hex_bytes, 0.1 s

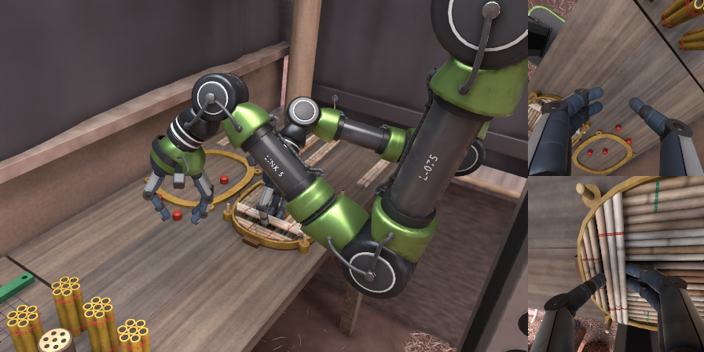R 49 638 857, -10 98 -17, 50 20 84, 26, tips 0 -22 145, 12 21 146, -12 21 146. L -122 507 681, 0 100 0, -100 0 -8, 36, tips 0 27 145, 12 -26 147, -12 -26 146. Base. Camera 675, 3 53 85, 100 -5 0

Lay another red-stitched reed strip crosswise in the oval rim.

800800800800800800C7A8007E080080082D8038008287FE800800800800800800B64800800800800800800800800800800800800
